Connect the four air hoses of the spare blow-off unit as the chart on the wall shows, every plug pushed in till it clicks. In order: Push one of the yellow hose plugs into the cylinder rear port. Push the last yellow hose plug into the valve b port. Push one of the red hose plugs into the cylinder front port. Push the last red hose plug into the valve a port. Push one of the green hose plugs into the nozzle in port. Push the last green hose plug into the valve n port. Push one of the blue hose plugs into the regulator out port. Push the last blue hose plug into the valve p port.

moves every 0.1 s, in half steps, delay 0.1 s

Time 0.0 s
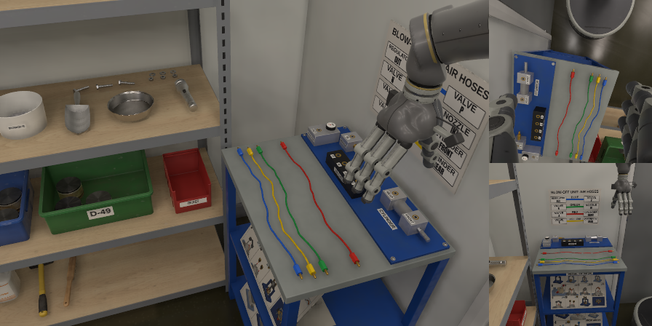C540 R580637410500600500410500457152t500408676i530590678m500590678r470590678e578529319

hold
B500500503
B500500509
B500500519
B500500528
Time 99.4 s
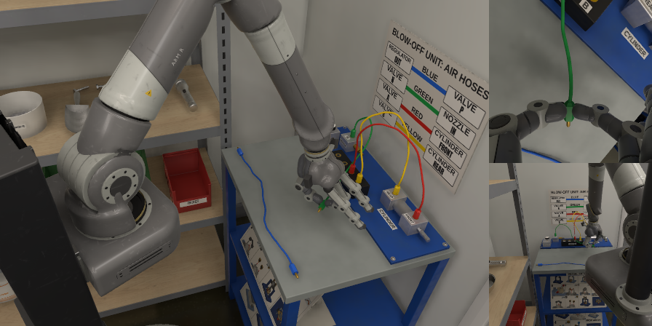C540 R558697449526596504577482439006t500483658i530609669m500512660r470614666e488547434

R506466529530530463500r500497502
R508474535532530464500i500498501m500481488
R510480540532528464500t500512493i500497501m500480487r500499501
R511484547532530464500i500497502r500497502e520522524
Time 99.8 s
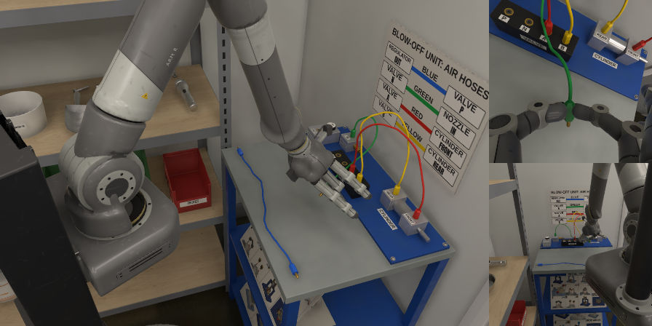C540 R560689455554583515555479419006t500483658i530607670m500512660r470612667e487542425

R513486554529532465500
R516488562525536465500t500513492i500498501m500478486r500499501
R520490566522540466500i500497501m500478485r500498501
R519494570514540469500
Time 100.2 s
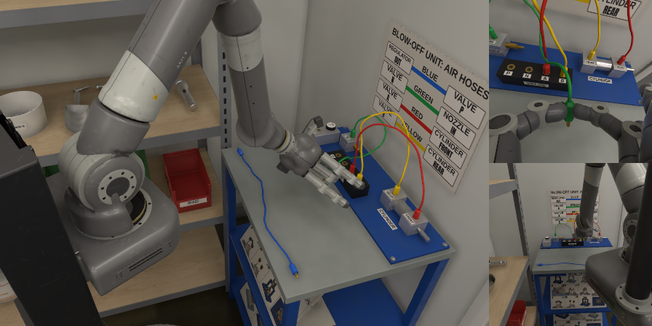C540 R564685466577562514528487405006t500483658i530604672m500512660r470610669e489548434

R518494572505538474500t500514491i500498501m500476484r500499500
R517494574500538476500t500515491i500498501m500476483r500497502
R521494575496540474500m500475483r500495503
R525498575495538473500t500516490i500498501m500475482e487594586
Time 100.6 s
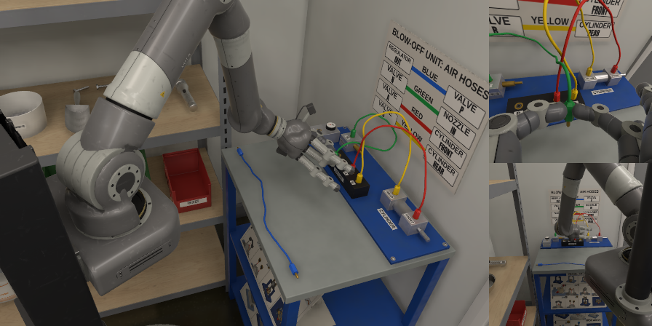C540 R568682481589545493496492400006t500483658i530601673m500512661r470608670e485561454

R531508567497536472500e496608577
R538518551500532471500i500497502m500473481r500497501
R538526528503526475500
R533528511506518478500t500517489i500497502m500472480r500496502
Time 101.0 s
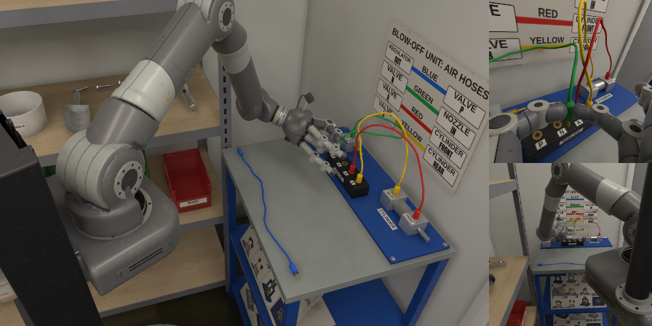C540 R576684495590524464464494407006t500483658i530598675m500512661r470602673e484589473

R528526497504508486500i500497501m500472479r500495502
R524524491r500494503
R517514492
hold
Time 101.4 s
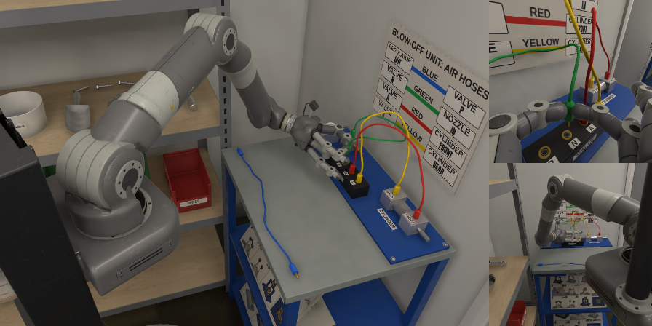C540 R582690494589518458458500409006t500483658i530595676m500512661r470596676e486598475

hold
hold
hold
hold
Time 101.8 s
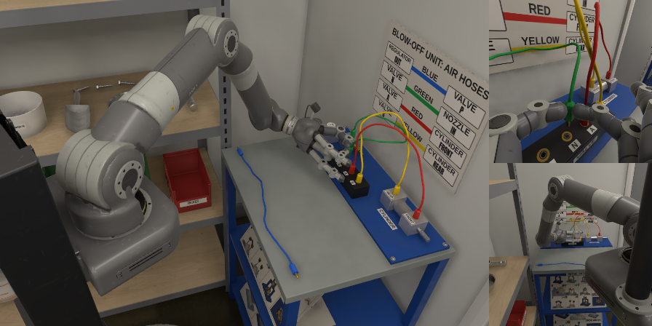C540 R582690494590518459458500409006t500483658i530595676m500512661r470595676e486598475

R502516501
R502530501
R502530501
R499518502
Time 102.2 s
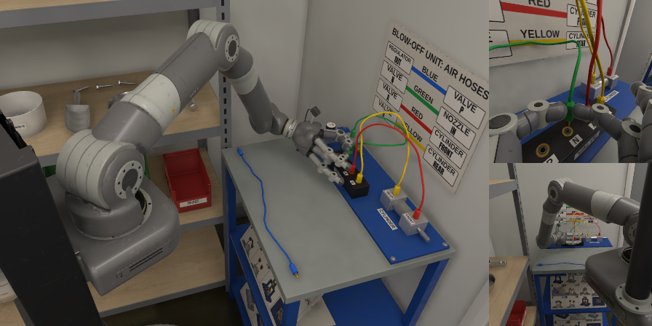C540 R582695495589518459458500409006t500483658i530595676m500512661r470595676e486602476

R497512501
R497510501
R498508499
R497506501
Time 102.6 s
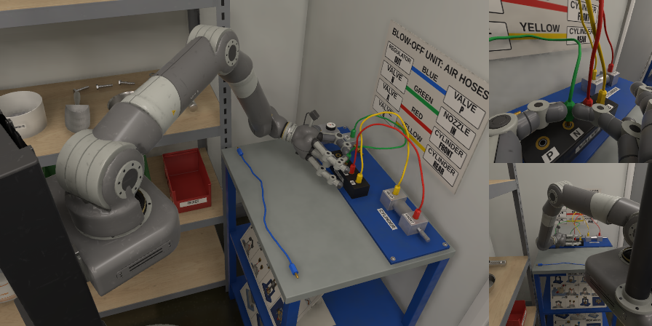C540 R582696495590517459458500409006t500483658i530595676m500512661r470595676e486604477

R497508501
R497510503
R494510504
R491510505
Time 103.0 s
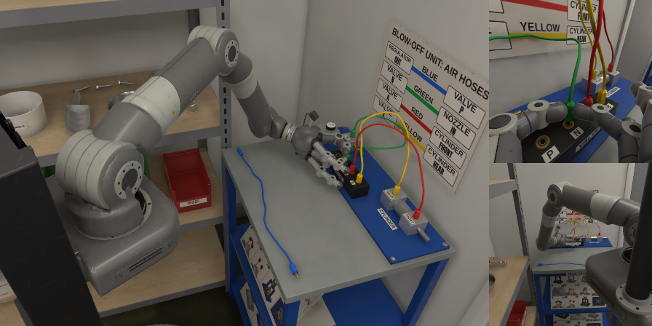C540 R582697495590517459458500409006t500483658i530595676m500512661r470595676e486605477

hold
hold
hold
R494510504
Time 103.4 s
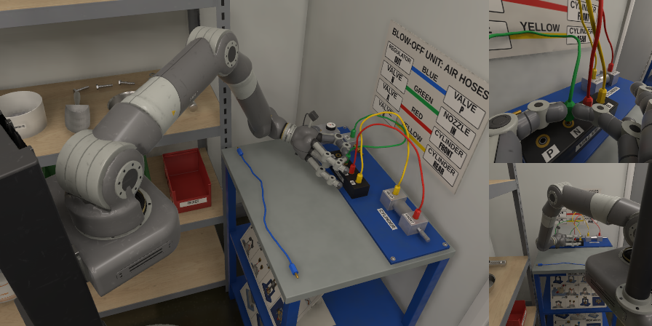C540 R582697495590517459458500409006t500483658i530595676m500512661r470595676e486605477

hold
hold
hold
R491512505501500503500
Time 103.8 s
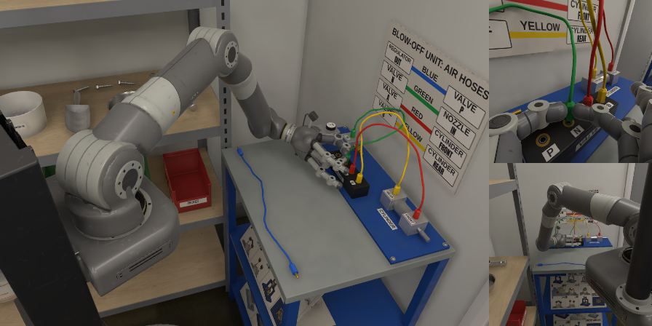C540 R581697495590517459458500409006t500483658i530595676m500512661r470595676e486605477

R491516505502500505500
R489520506503500508500
R489526504504500511500
R489530504504500511500
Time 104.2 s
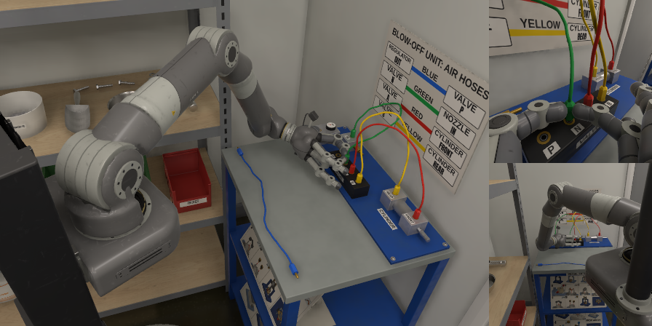C540 R581699495589520459458500409006t500483658i530595676m500512661r470595676e487605477

R491528505503500508500
R491522505
hold
hold
hold
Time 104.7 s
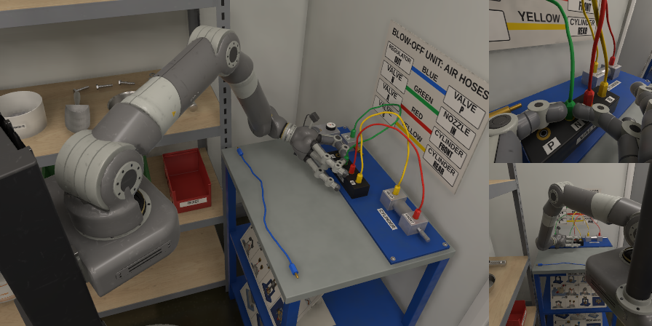C540 R581700495589522459458500409006t500483658i530595676m500513661r470595676e487604476

R495512502t500509495m500484491
R496502498t500501500m500499500
R496500498t500498500m500501500
R496498498t500497500m500503500
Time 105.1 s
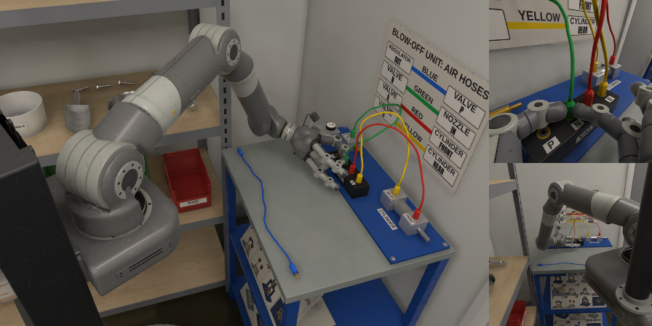C540 R581699495588523460459499409007t500483659i530595676m500513662r470595676e487603476

R496498498t500496499m500504499
R493496501t500492500i500508496m500509500r500509496
R482492510t500493499i500519490m500509499r500517491
R473488521502502501500i500520488r500521487e494488499
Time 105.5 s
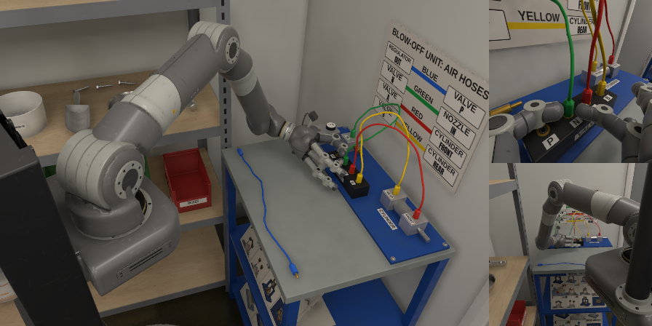C540 R579699496588524460459499409019t500477659i530599674m500519661r470600674e486602476

R467478529506506507500t500498499i500518488r500518487e495476496
R469466534510512516500i500512490r500512491
R471456539515520529500i500509493r500508493
R476450542515528540500r500505496
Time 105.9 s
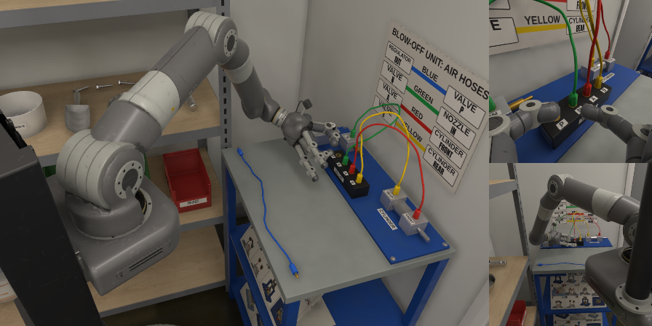C540 R572693502583534456453501412027t500474657i530620660m500524660r470621660e485597475

R473454536512534545500
R459466532510536544500r500504496
R445476530511536543500r500502498e537528486
R434486525517538539500e544528481
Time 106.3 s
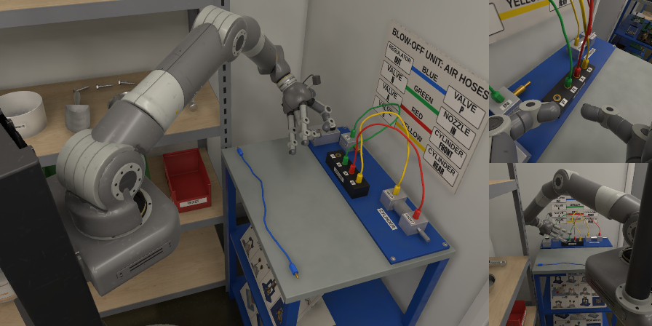C540 R560684511550564442432488428027t500474657i530624657m500524660r470623659e493594470

R429496516527540532500r500503497e547506469
R424500512534540527500i500500499e556484451
R422504508539536520500e566464429
R422506506545532516500i500501499e568448408
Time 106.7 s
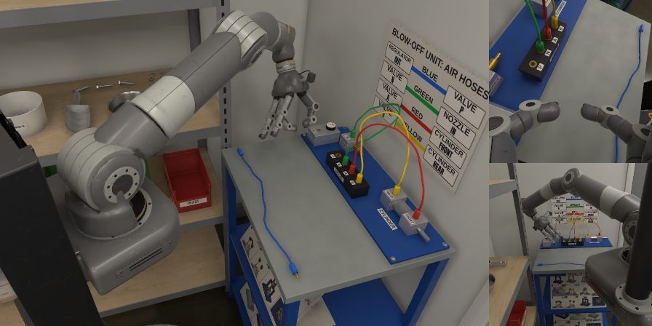C540 R543685515520585451416489446027t500474657i530623658m500524660r470622659e504591459

R417504508548530515500e556440402
R408504509550528516500e541436406
R392510510549526518500e530442410
R383520510544524518500e524458423
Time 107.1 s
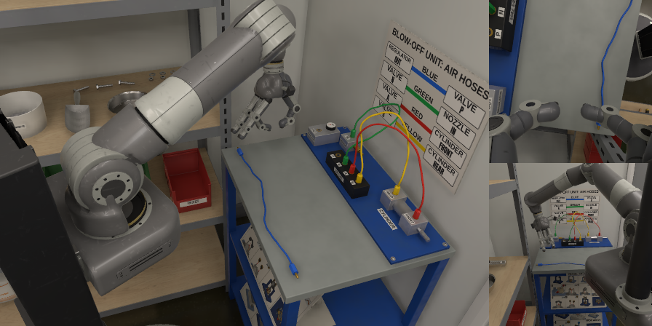C540 R526686517505598479408496461027t500474657i530625657m500524660r470622659e512580444

R392538510534520518500
R412554510523514517500
R444564507516508514500
R472564503509504509500
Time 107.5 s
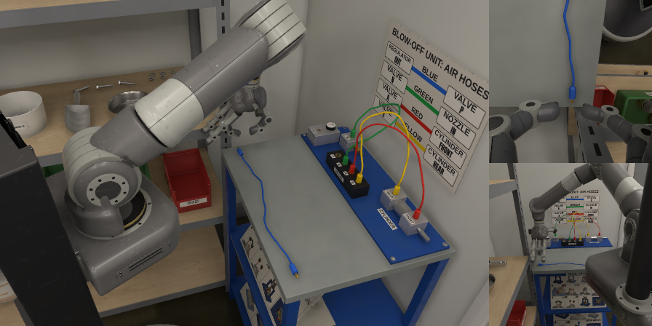C540 R504695520493600501404493472027t500474657i530625657m500524660r470622659e516575434

R491556500
R500544500
R502524501
hold
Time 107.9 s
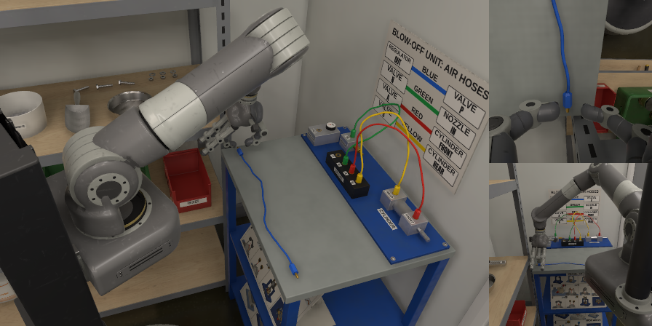C540 R502706520490599504404491473027t500474657i530625657m500524660r470622659e518582436

hold
hold
R500518504
R498536508
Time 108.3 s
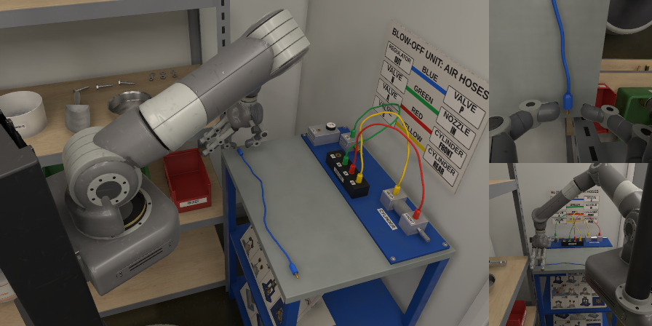C540 R502708520490599504404492473027t500474657i530625657m500524660r470622659e518583437

R498536508502498501500
R500528504e506522505
R500518500e505516502
R498512499e504510502
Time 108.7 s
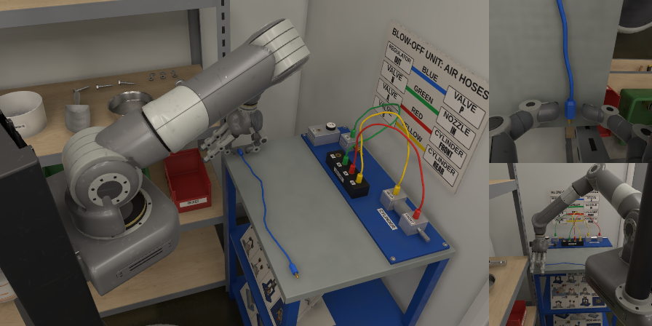C540 R502714522490599504404491472027t500474657i530625657m500524660r470622659e519588439

R500506500
Rt500500501
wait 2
Rt500504501m500495500r500503497
hold
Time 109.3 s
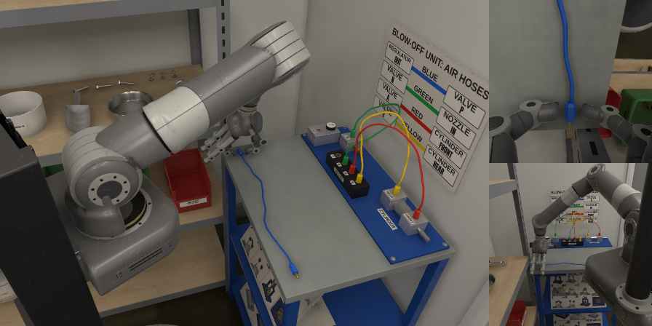C540 R502715522490599505404492472026t500475657i530625657m500524660r470622659e520589439

Rm500495500
Rt500503501m500495500r500503497
Rt500503501m500495500
Rm500495500
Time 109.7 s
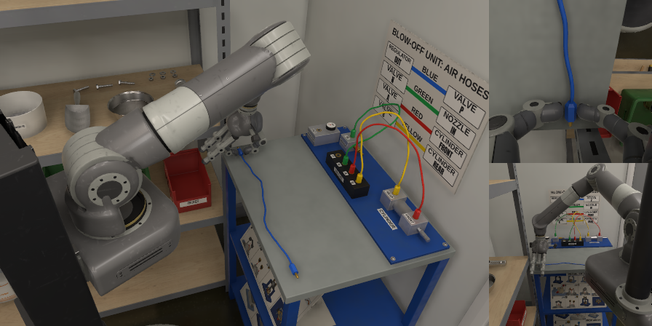C540 R502715522490599505404492472015t500479658i530625657m500517660r470621660e520589439

Rt500503500m500495500
Rt500499500m500499499
Rt500502499i500497502m500495497r500502498
Ri500495504r500501499
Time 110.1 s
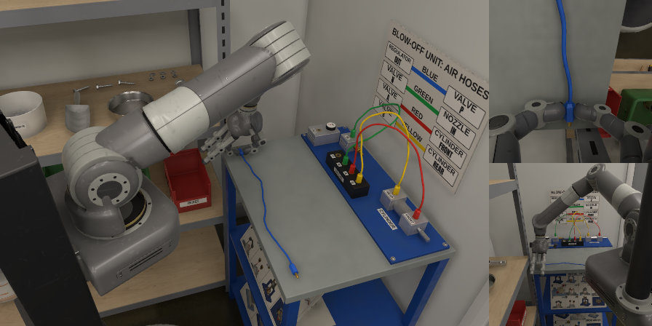C540 R502715522490599505404492472011t500480658i530625657m500515660r470621660e520589439

Rt500503499i500495504m500494498r500501499
Ri500496503m500495498r500501499
Ri500497503
hold
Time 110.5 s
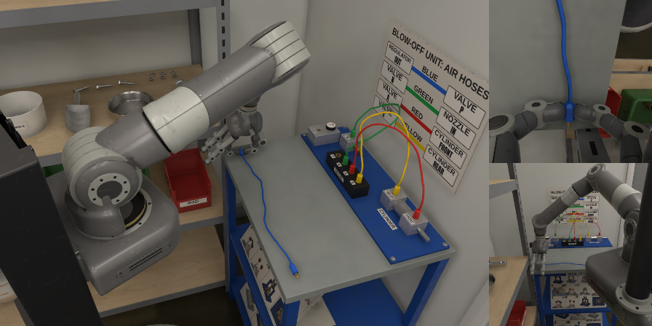C540 R502715522490599505404492472010t500480657i530619661m500514660r470618663e520589439

R499500497
R501496498
R501492498
R500490500
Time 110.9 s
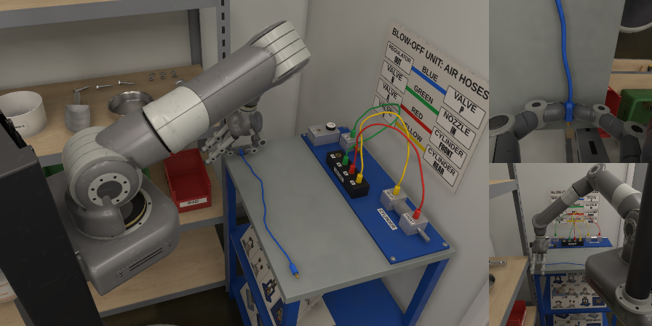C540 R502715522490599505404492472008t500481657i530618663m500512659r470618663e520589439

R499488502t500503499m500496498
R499486502t500504499i500499500m500495498r500502498
R498490499t500504498i500499501m500494497
Rt500505498i500497502m500493497r500502498
